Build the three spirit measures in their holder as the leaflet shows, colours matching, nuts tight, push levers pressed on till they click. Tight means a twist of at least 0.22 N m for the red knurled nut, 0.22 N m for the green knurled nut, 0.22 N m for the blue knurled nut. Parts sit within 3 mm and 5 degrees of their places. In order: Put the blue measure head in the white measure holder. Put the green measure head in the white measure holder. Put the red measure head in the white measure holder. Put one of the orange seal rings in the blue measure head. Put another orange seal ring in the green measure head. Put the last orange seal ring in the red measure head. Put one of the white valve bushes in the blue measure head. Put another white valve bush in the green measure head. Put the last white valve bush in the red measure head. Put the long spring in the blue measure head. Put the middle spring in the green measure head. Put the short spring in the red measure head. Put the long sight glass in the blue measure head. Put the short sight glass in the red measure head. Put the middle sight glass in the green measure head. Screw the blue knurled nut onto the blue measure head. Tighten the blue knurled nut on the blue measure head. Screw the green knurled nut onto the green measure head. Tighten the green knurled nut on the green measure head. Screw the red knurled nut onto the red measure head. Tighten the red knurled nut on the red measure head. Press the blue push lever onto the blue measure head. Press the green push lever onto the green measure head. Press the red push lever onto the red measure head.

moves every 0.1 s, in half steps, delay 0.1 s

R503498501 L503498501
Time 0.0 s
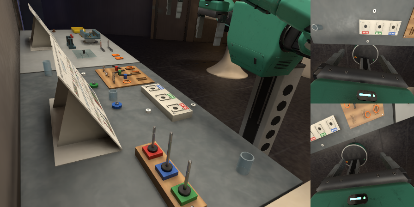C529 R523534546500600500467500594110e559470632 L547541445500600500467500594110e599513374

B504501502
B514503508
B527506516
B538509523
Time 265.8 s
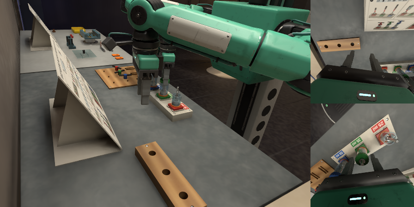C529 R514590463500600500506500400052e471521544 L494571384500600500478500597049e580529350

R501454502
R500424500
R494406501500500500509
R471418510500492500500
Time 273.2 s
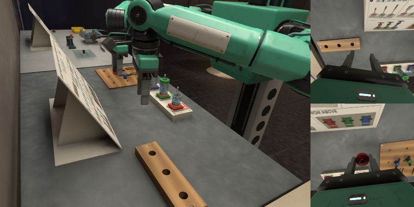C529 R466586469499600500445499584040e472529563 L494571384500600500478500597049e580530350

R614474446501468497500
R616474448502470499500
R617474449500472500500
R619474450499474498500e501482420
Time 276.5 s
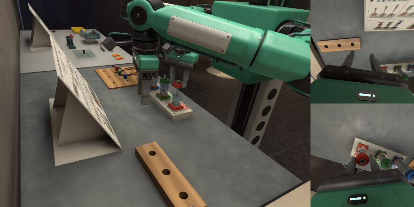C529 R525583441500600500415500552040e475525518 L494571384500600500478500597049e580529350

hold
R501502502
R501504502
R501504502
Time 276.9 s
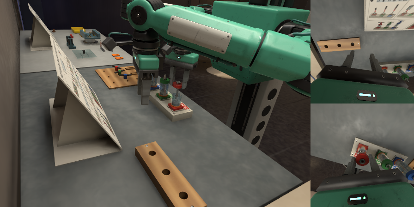C529 R525584440500600500415500552040e475526518 L494571384500600500478500597049e580529350

R501504502
hold
hold
hold
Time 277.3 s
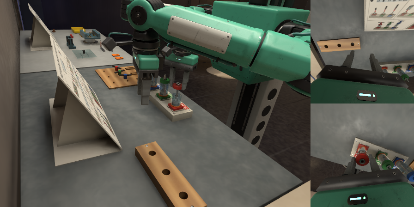C529 R525585440500600500415500552040e475527518 L494571384500600500478500597049e580529350

R502516503
R502530503
R501534502
R501524502
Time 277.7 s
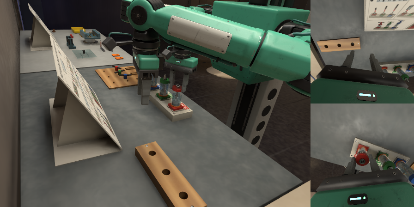C529 R525589441500600500415500552040e475529518 L494571384500600500478500597049e580530350

R501512502
R499502503500506500500
R499498503500536500500
R499498503498570501500
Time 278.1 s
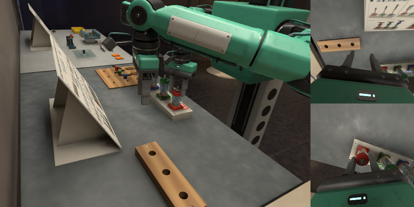C529 R525592440500600500416500554040e474531518 L494571384500600500478500597049e580529350

R499498503498594501500e502492499
R500498504500608500500
R500500504500616500500
R500500504500616500500
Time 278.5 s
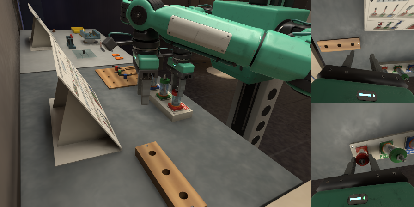C529 R525592441500600500465500594040e474529518 L494571384500600500478500597049e580529350

R500500504500616500500
R501500502498618501500e499492503
R501500502498616501500
R501500502498616501500
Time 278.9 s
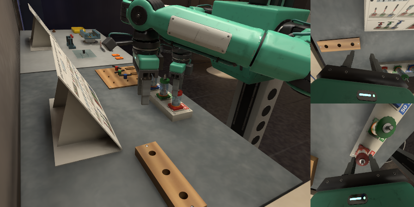C529 R525592441500600500547500588040e474529518 L494571384500600500478500597049e580529350

R501498502498616501500
R501498502498618501500
R501498502498618501500
R501498502500616500500e502494496
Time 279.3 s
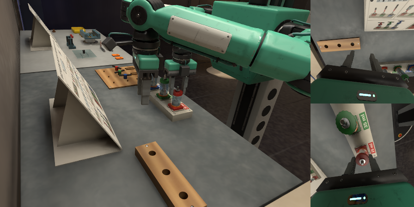C529 R526592441500600500598500522040e474528518 L494571384500600500478500597049e580530350

R503498501500616500500
R503500501501618502500
R503500501501616502500
R503500501500616500500e502492496
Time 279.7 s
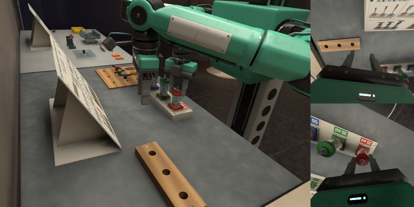C529 R526592441500600500580500441040e475527518 L494571384500600500478500597049e580529350

R503500501500618500500
R500500500500616500500
R500500500500618500500
R500500500500614500500
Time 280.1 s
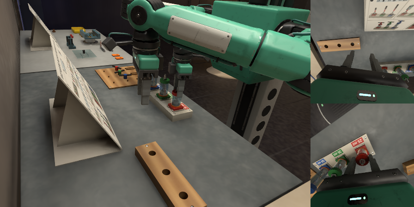C529 R526592441500600500508500400040e475525517 L494571384500600500478500597049e580529350

R500500500498592501500
R498500501498568501514
R498500501500536500509
R498500501500512500500
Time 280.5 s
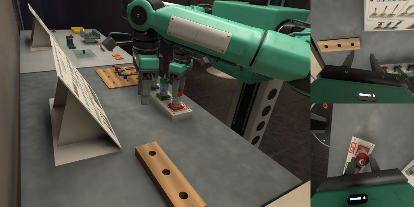C529 R526593441500600500443500418040e475524517 L494571384500600500478500597049e580529350

hold
R504498502498494501500
R502498503500464500500
R502498503500428500500e500502500
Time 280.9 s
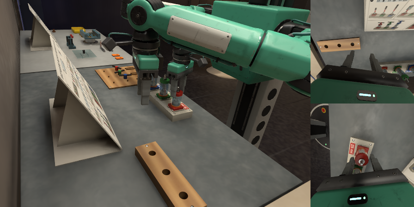C529 R526593440500600500440500420049e475524517 L494571384500600500478500597049e580529350

R502500503500404500500
R502500503500388500500
R500498504500382500500
R499496505498382501500
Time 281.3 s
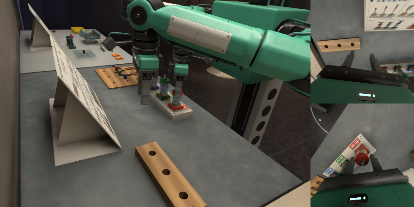C529 R526593441500600500501500400049e475525517 L494571384500600500478500597049e580529350

R500498504498380501500
R500500504500380500500e499504503
R499498503500384500500
R499498503500384500500
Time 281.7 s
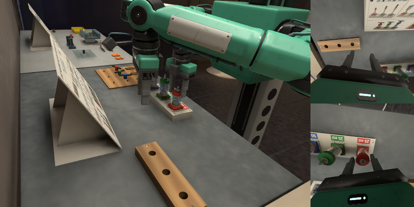C529 R526593441500600500577500436049e475527518 L494571384500600500478500597049e580529350

R499498503500380500500
R499500503500382500500
R499498503500382500500
R501498502500382500500e500500500
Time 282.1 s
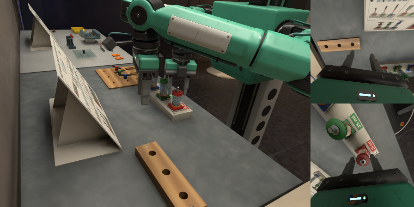C529 R525593441500600500598500518049e474528518 L494571384500600500478500597049e580530350

R500498500500382500500
R500500500500382500500
R500500500500380500500
R500498500500380500500
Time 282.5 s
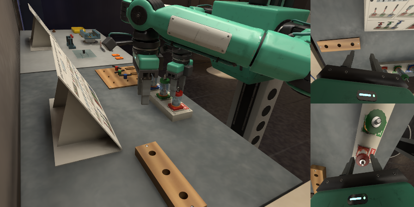C529 R525593441500600500551500586049e474529518 L494571384500600500478500597049e580529350

R501498502500382500500
R503498501500382500500
R503498501500382500500e500498500
R501498502500382500500
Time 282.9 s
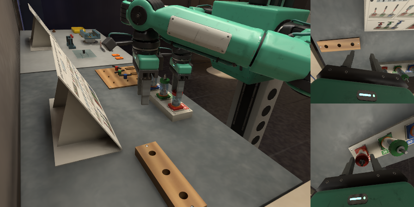C529 R525593441500600500467500594049e474530518 L494571384500600500478500597049e580529350

R501498502500382500500
R501498502500382500500
R504498502500382500500
R504498502500386500500
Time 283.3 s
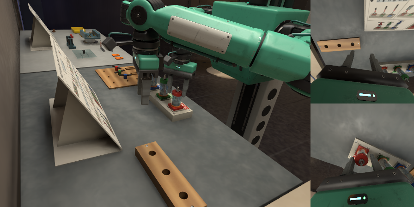C529 R525593441500600500406500535049e474530518 L494571384500600500478500597049e580530350

R504500502500406500500
R502500503500432500500
R501498502500464500500e500496500
R499498503500488500460
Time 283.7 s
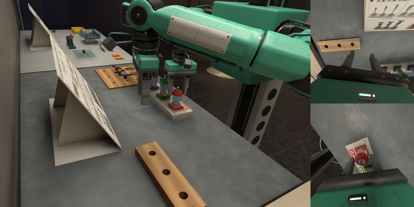C529 R526593441500600500406500467049e474532518 L494571384500600500478500597049e580530350

R501498502499500503460
R502498503500500500460
R501498502500500500500
hold
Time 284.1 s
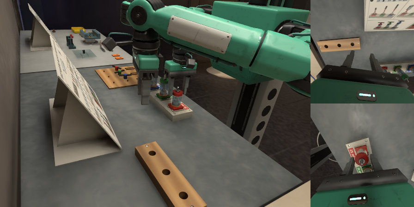C529 R526593441500600500408500462049e474531518 L494571384500600500478500597049e580530350

R501500502500500500460
R501498502500500500490
R501498502500500500490
R501498502500500500490
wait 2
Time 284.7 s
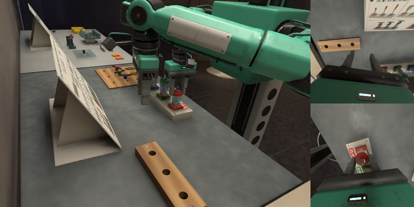C529 R526593441500600500408500462041e474531518 L494571384500600500478500597049e580530350

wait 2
R502500503498536501500
R501500502498576501500
R501498502500602500500
R501498502500612500500
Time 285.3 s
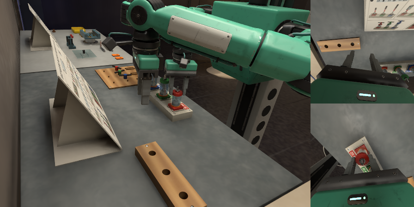C529 R526593441500600500400500496041e474531518 L494571384500600500478500597049e580530350

R501498502500618500500
R499498503500618500500e499494503
R499498503498616501500
R499500503498618501500
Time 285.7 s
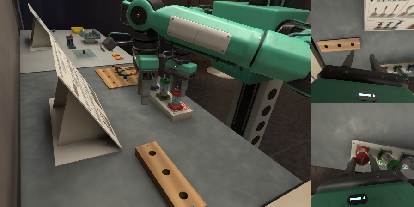C529 R526593441500600501432500573041e474530518 L494571384500600500478500597049e580530350

R501500502498620501500
R501500502500618500500
R501500502500616500500
R500500500498618501500e500494500
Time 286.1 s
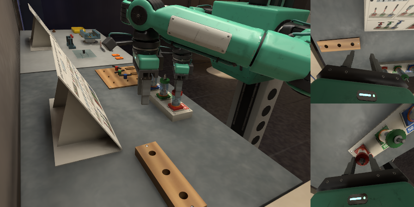C529 R526593441500600501511499599041e474530518 L494571384500600500478500597049e580530350

R500500500498620501500
R500500500498618501500
R500498500498618501500
R500498500499618503500
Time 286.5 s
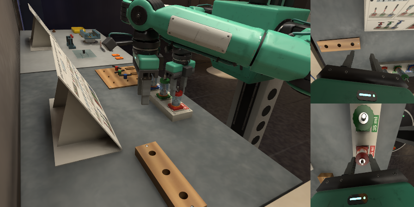C529 R526593441501600501584499555041e475529517 L494571384500600500478500597049e580529350

R498498501499618503500e502488499
R498498501499618503500
R498498501499618503500
R499498503499618503500
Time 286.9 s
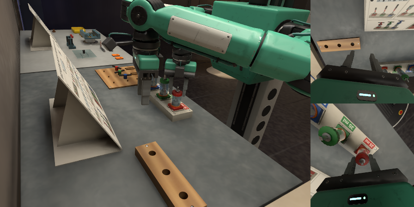C529 R526593441501600500596499471041e475527517 L494571384500600500478500597049e580530350

R499498503499618503500
R501498502498618501500
R500498500500616500500
R501498502500618500500e502492496
